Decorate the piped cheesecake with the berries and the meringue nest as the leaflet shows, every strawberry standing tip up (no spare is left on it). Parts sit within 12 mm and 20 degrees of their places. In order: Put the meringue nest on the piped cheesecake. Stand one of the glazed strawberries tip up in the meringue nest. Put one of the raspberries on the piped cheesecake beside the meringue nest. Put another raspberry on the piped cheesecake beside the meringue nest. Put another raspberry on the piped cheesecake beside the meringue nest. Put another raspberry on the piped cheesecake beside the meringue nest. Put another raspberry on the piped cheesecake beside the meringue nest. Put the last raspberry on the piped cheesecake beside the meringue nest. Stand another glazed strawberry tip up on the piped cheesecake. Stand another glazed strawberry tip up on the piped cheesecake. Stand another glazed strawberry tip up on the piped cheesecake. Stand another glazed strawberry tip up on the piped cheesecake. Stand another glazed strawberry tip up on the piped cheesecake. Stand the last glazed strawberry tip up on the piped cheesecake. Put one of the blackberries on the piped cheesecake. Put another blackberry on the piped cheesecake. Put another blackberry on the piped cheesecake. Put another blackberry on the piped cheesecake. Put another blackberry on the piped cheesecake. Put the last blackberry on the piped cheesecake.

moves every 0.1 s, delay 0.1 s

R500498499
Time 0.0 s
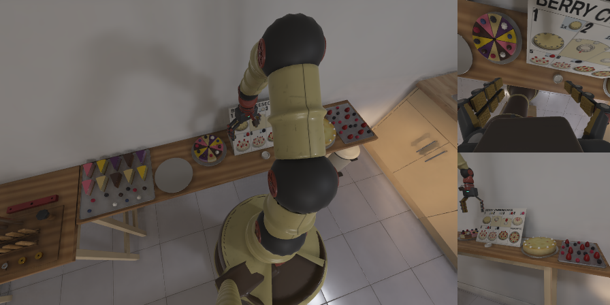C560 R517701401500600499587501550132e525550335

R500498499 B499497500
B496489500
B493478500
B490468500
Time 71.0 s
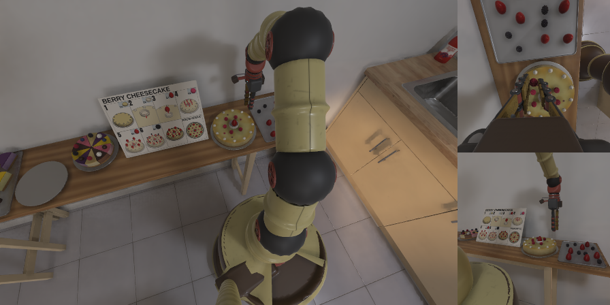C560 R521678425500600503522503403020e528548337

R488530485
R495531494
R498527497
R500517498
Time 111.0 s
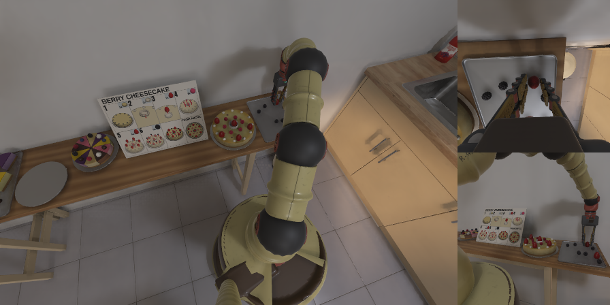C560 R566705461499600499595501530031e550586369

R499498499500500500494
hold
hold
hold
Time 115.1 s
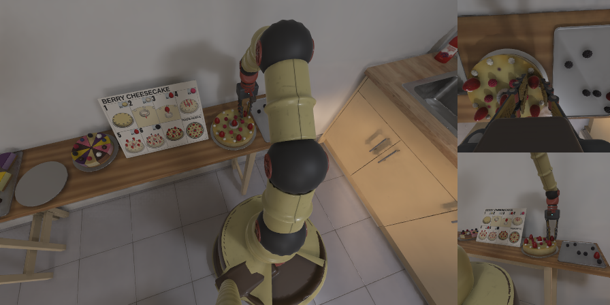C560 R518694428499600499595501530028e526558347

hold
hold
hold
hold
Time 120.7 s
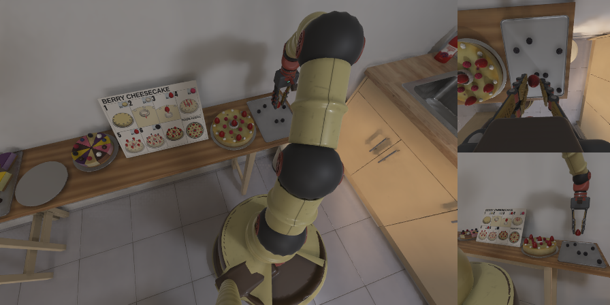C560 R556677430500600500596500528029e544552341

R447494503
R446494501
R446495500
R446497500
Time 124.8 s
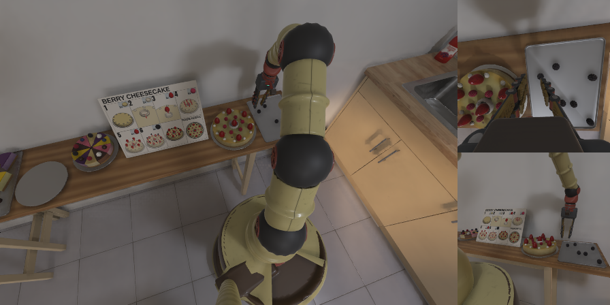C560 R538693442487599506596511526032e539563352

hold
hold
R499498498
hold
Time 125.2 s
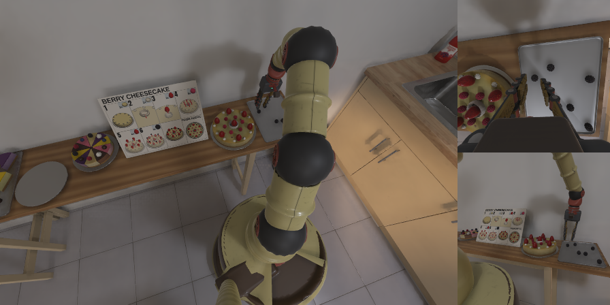C560 R541695443485599507596512526032e541564353

hold
R499508498
R498518498
R498523498
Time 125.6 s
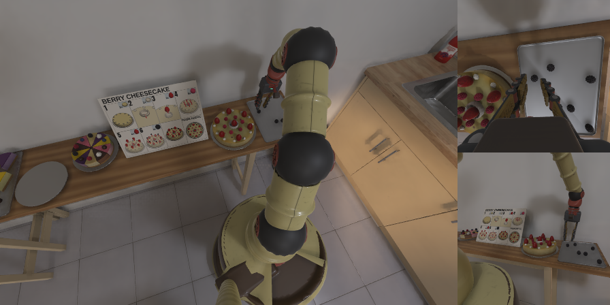C560 R541698443486599507596512526032e541565354

R500519500501500500492
R500512500
R500506499
R499502498
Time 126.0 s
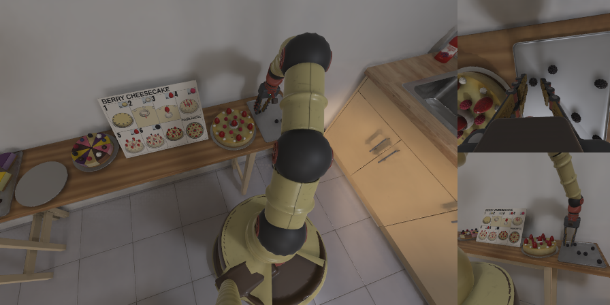C560 R541705443486599508596512526030e542569357

R499500498
hold
R500498499500500500493
hold
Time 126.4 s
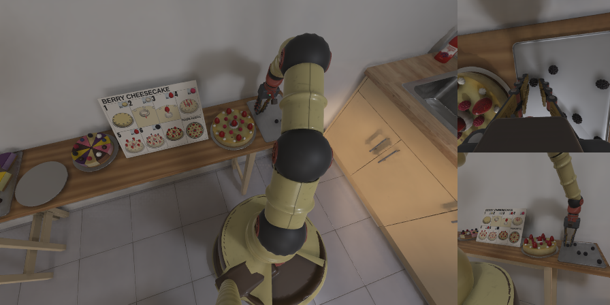C560 R541706443486599508596512526023e542570357

hold
hold
R499496499
R499485499500502500500
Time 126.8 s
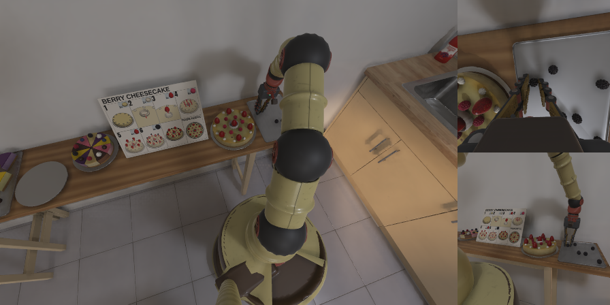C560 R541706443485599508596512526021e542570357

R499471499500504500500
R499458498500505500500
R499453498500505500500
R499461499500505500500
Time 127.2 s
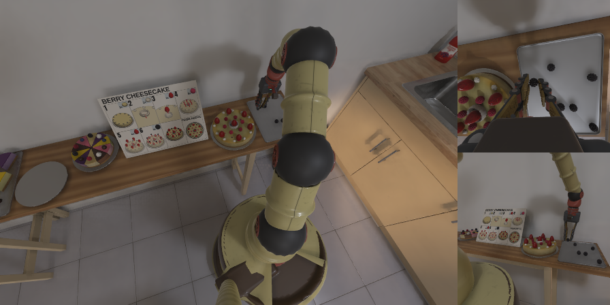C560 R540694443486599509597512520021e541564353

R500474500499504500500
R500488500499503500500
R500494500500501500500
hold
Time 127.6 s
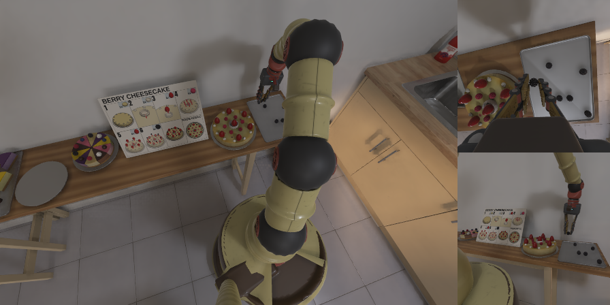C560 R540685444486599509598512515021e540559349

hold
hold
hold
R488493491
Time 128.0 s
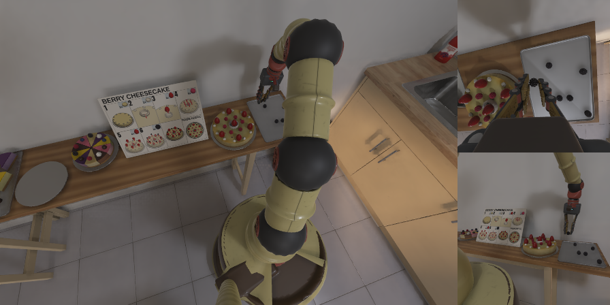C560 R540685443486599509598512515021e540559349

R476489481
R463487472
R456489467
R452491467
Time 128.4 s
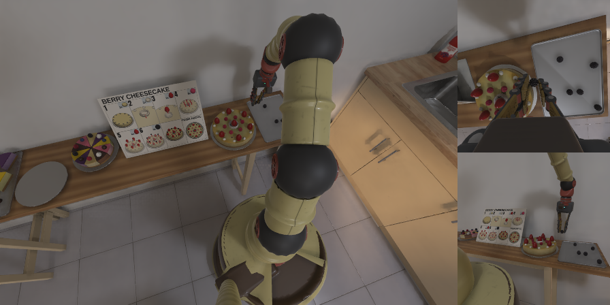C560 R529681435487599510598512515021e536554343

R452492468
R453495468
R453497467
R452498467
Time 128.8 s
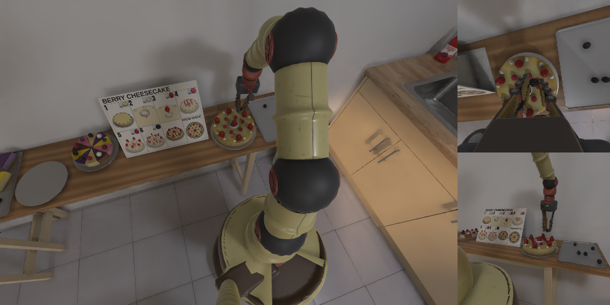C560 R510679422487599510598511515021e528547334

R452497469
R452497469
R454501470
R466514477
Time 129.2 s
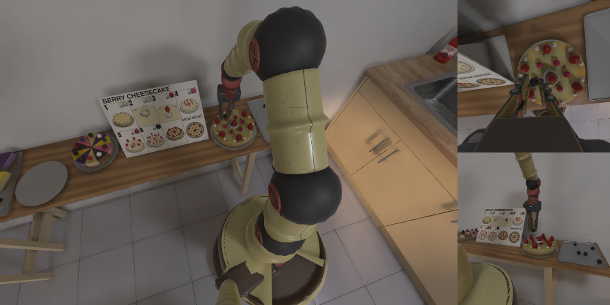C560 R490679410487599510598511515021e520543326

R480528487
R493533495
R501530498
R503520500
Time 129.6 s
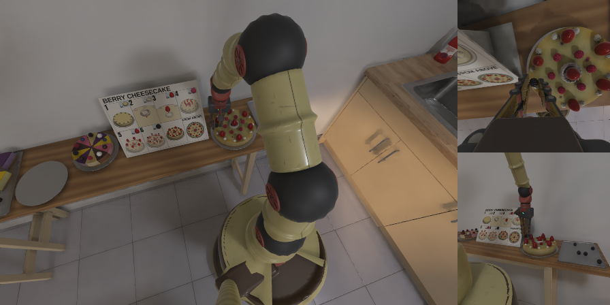C560 R483690405487599509598512515021e515546328

R502512499501500500515
R501505499500500500507
R501501499500500500500
hold
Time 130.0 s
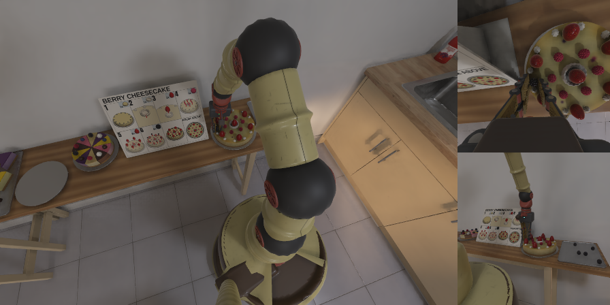C560 R483695405487599509598512515022e514549331

hold
hold
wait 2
R501484499
R502469500500500500504
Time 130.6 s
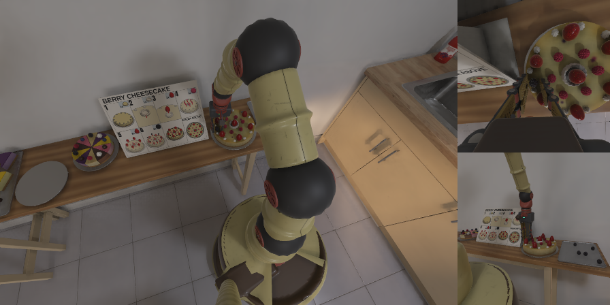C560 R483696405487599509598512515028e514549331

R506455502
R512455504498500500500
R525467517497501500500
R538486528496501499500
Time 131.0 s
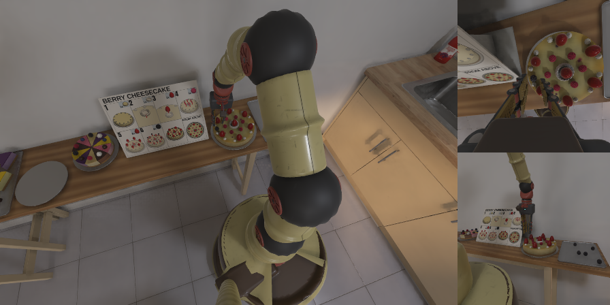C560 R485680406486599509598512515028e518543324

R544500534495501499500
R544505535496500500500
R543507532497500500500
R543508528497501499500
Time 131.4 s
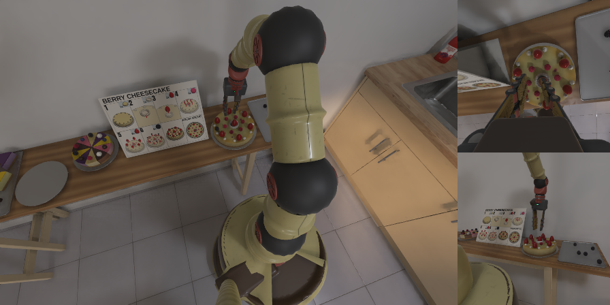C560 R501678419487599503598513514032e523547333

R542507527497501498500
R541508528497501499500
R542510528497501499500
R543512529497501499500
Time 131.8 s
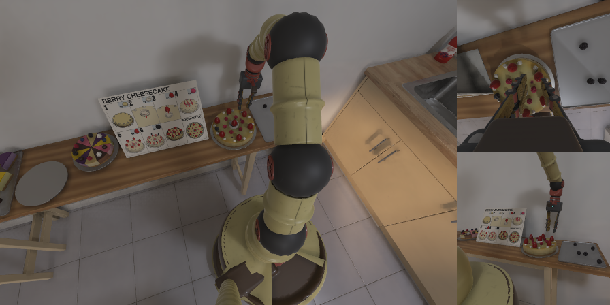C560 R519682431487599497598513512032e530554345

R542514529497501499500
R541515529497501499500
R539517527497500498500
R536518525498500498500
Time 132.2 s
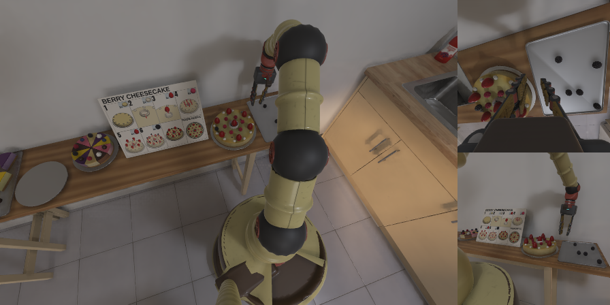C560 R536688444488599492599513510032e538567358

R530515519498501499500
R523509513498501499500
R512503507
R503500501
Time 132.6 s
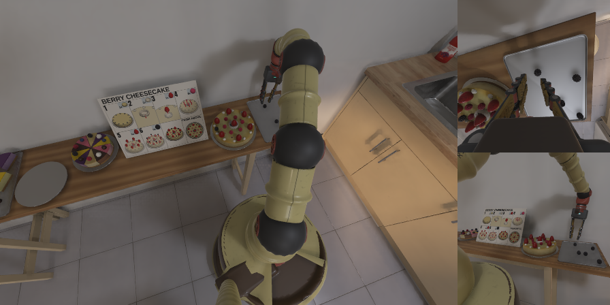C560 R549695452489599487599513509032e544579367

hold
hold
hold
hold
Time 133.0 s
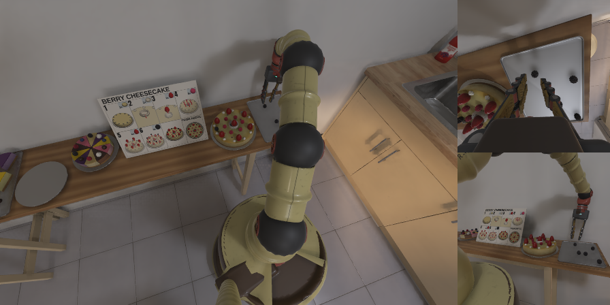C560 R550695453489599487599512509032e545580368

R499507500
R499516501
R498522500
R497520500500500500491
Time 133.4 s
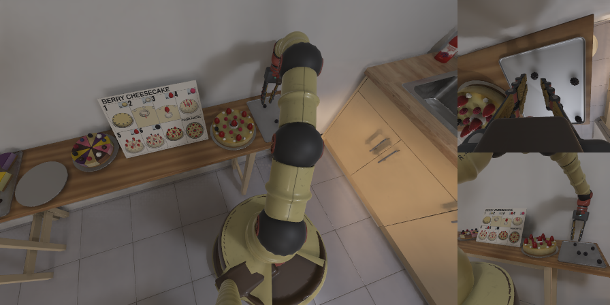C560 R550699454489599487599512509032e545582369

R498513498
R499507498
R500501498
hold
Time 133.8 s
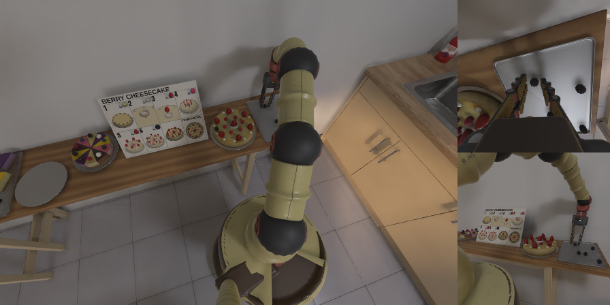C560 R549706454489599487599512509032e545586370

hold
R500498499500500500494
hold
R500498499500500500494
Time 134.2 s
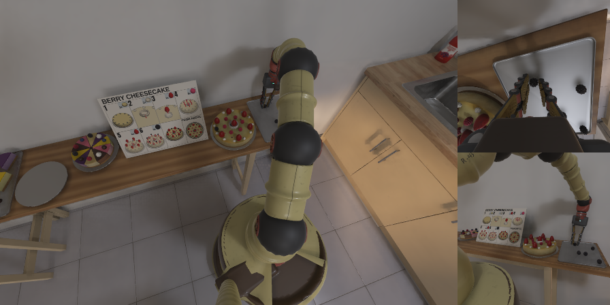C560 R549706454489599487599512509022e545586371

hold
R500496498
R499486498501502500500
R499474498501505500500
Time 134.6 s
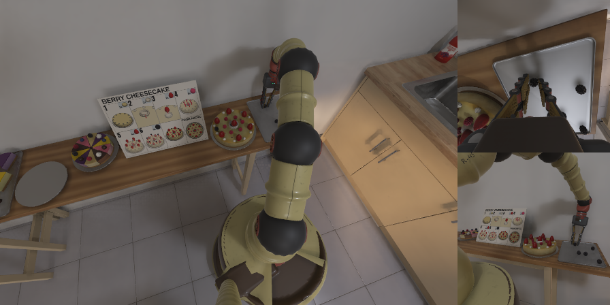C560 R549706454489599487599512509021e545586371

R499459499500507500500
R499452499499507500500
R499458500500507500500
R498472499500506500500
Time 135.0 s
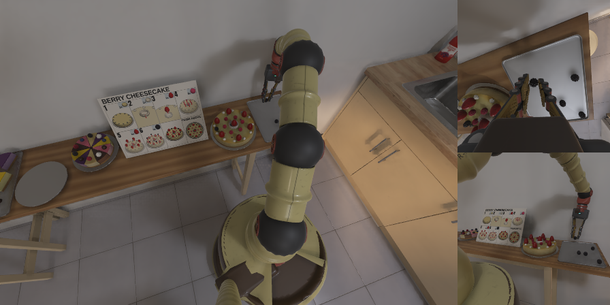C560 R549692454488599489599512500021e544578367

R499487498
hold
hold
hold
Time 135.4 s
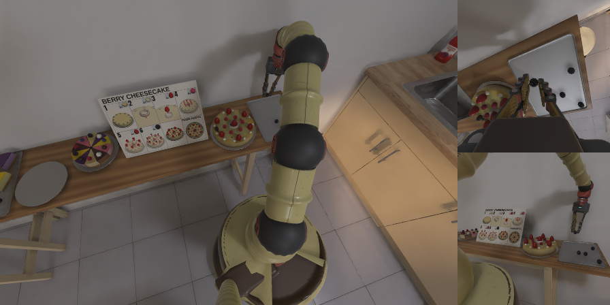C560 R549685454488599489599512495021e544575365

R499497498
hold
R499497498
R499498498
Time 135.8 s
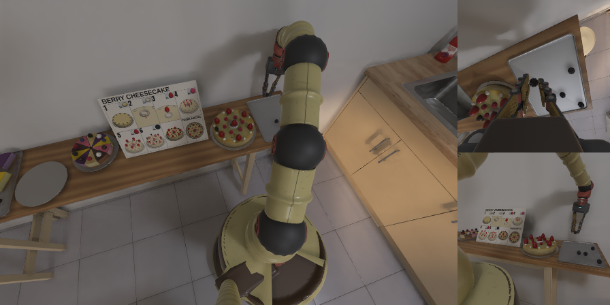C560 R549685454488599489599512495021e544575365

R499498498
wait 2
R493485495500502500500
R485474490500503500500
R468472485500503500500
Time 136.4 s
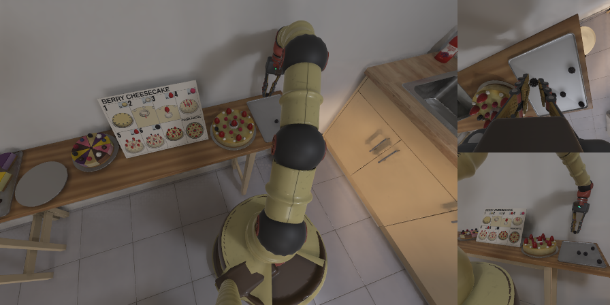C560 R547683453487599489599512494021e543574364

R454481479500503500500
R445490478500504500500
R445494479500504500500
R445498477499504501500
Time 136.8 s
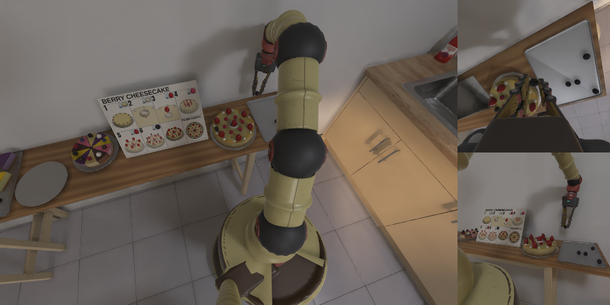C560 R531675447488599491599511489021e535563357

R446498477499503501500
R447499476500504501500
R447500476500504501500
R447503477500504501500
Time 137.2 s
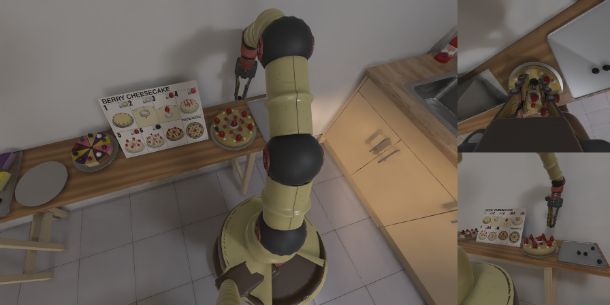C560 R509675437487599491598511484021e526558350

R450509478500503501500
R464520481500503501500
R479530486
R492534492499501501500
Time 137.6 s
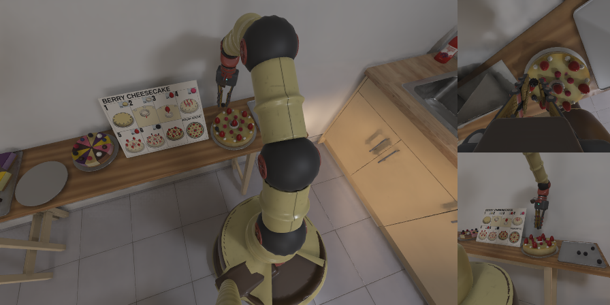C560 R490680429487599492597511479021e518556347

R498530498500501500500
R500521500
R500513499501500500514
R500505498501500500507
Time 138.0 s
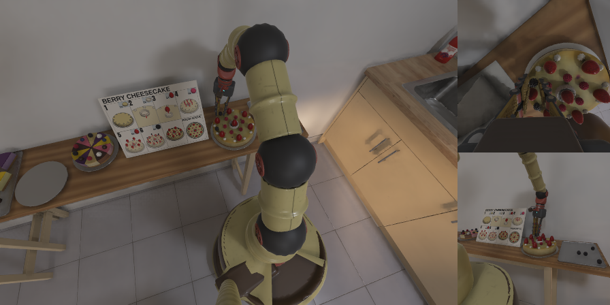C560 R487693427486599491597511477021e515562350

hold
R500497499500500500500
R500498499
hold
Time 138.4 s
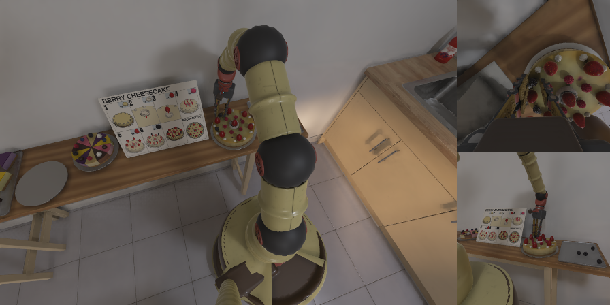C560 R487694427486599491597512478028e515562351

hold
hold
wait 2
R501499499
R501500500
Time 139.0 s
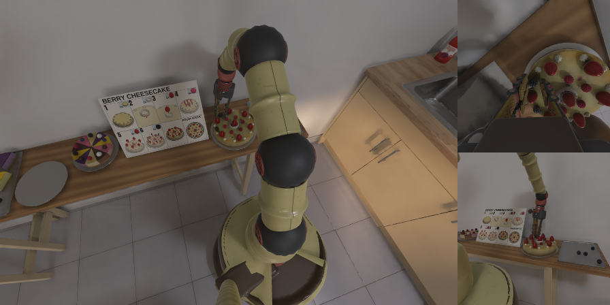C560 R487694427486599491597512478028e515563351

hold
hold
hold
R501482498
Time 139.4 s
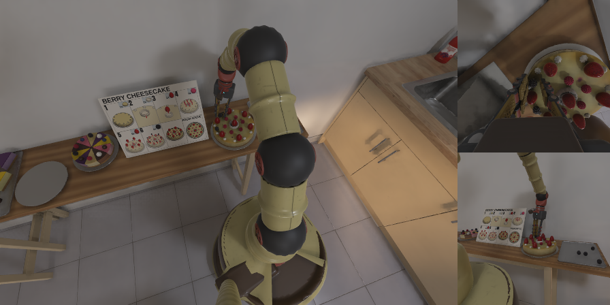C560 R487695428486599491597512478028e515563351

R502465499500500500504
R508452502501500500500
R517454503501499499500
R534468508501499498500
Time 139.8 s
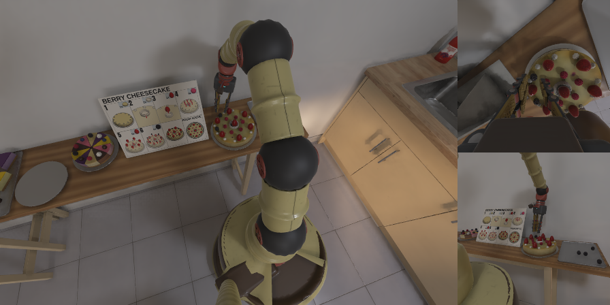C560 R489684428486599492597512478028e517557347

R548487512501499498500
R555503513501499498500
R554507512501499498500
R554511512501499497500
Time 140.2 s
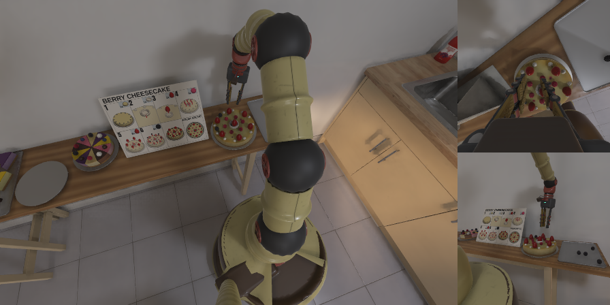C560 R506676433488599494597510479032e524555347

R554513513502500497500
R555515513502500497500
R556515513502499497500
R555515513502499497500
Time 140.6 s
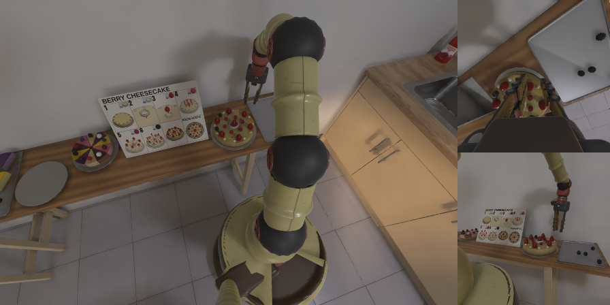C560 R528682439491599495598508480032e533559351

R554515513502499497500
R553516514502499497500
R553516514502499497500
R553514514502499496500
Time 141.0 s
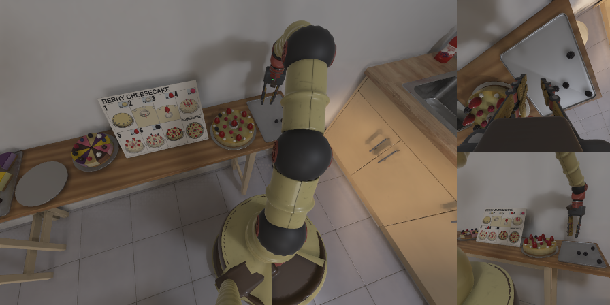C560 R551689445494600497598505482032e543566357

R552512512502499496500
R543507509502499497500
R532503507502500498500
R517499504502500498500
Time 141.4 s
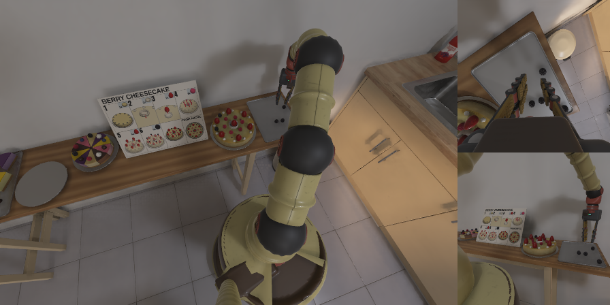C560 R571695450498600498599502483032e552574361

hold
hold
hold
hold
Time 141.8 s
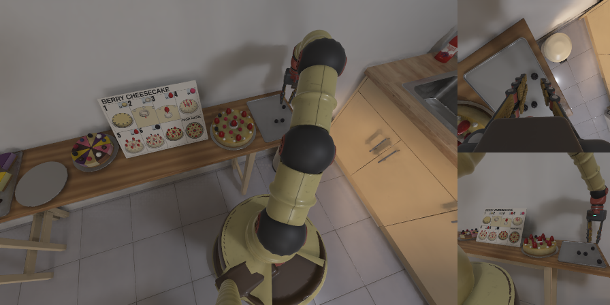C560 R576695452499600500599501483032e554575362

hold
R500508499
R501517500
R501522499
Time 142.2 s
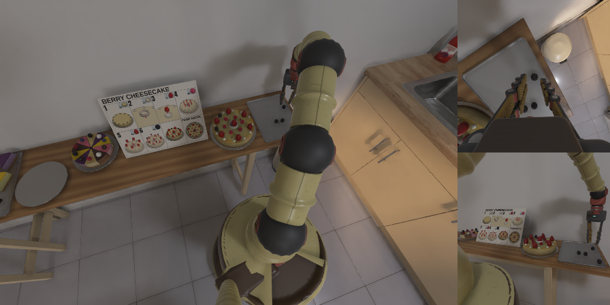C560 R576698452499600500599501483032e554576363

R501517500501500500491
R500512498
R500507498
hold
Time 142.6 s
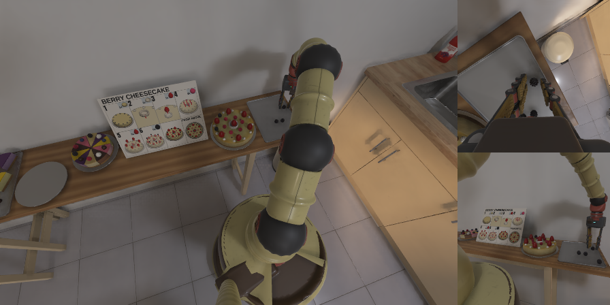C560 R576706452499600500599501483032e555580364

hold
R500498499
hold
R500498499500500500490
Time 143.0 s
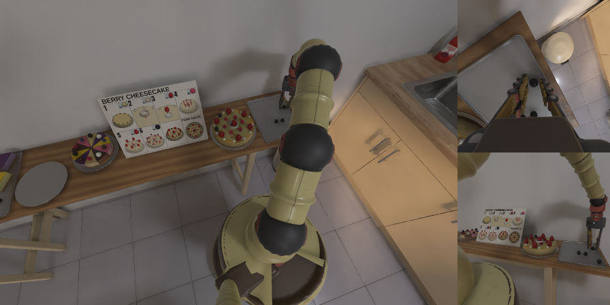C560 R576706452499600500599501483024e555581365

hold
hold
hold
R499496498500500500495
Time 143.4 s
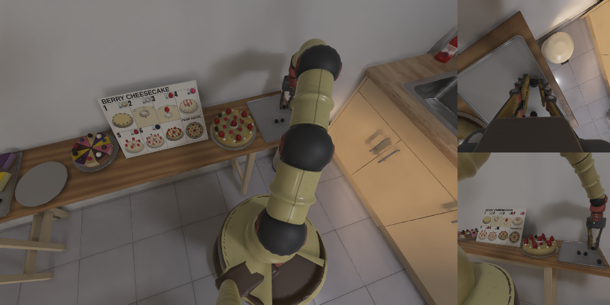C560 R576706452499600500599501483021e555581365

R500486498500502500500
R501473499500505500500
R502459499500507500500
R502454498500507500500
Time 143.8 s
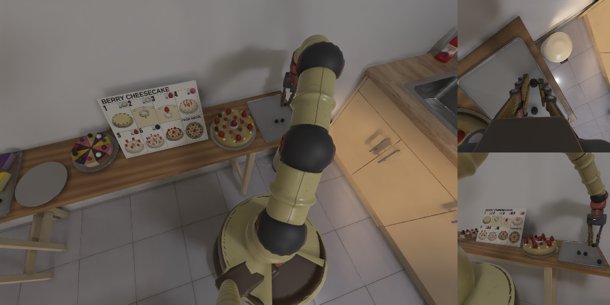C560 R577701452499600500598501480021e554578363

R501460499500506500500
R499473499499506500500
R499487500
hold
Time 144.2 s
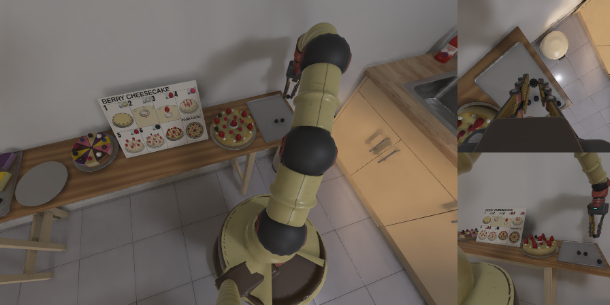C560 R577685453499600500595501470021e554571360

hold
hold
hold
hold
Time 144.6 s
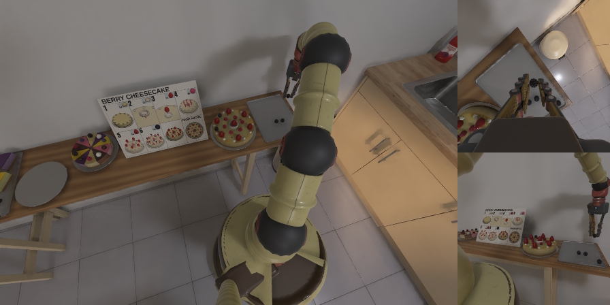C560 R577685452499600500595501470021e554571360

hold
R499498498
hold
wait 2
R489492489500503500500
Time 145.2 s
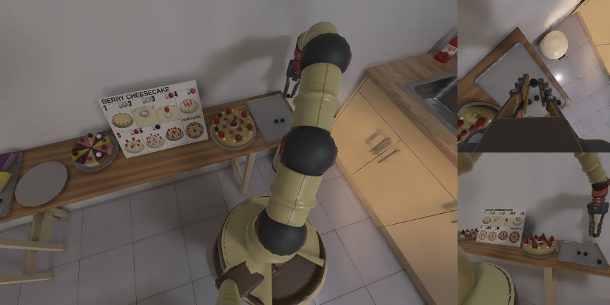C560 R577685452499600500595501470021e554571360

R477485479500505500500
R466480470501506500500
R461481465500506500500
R460485461499507500500
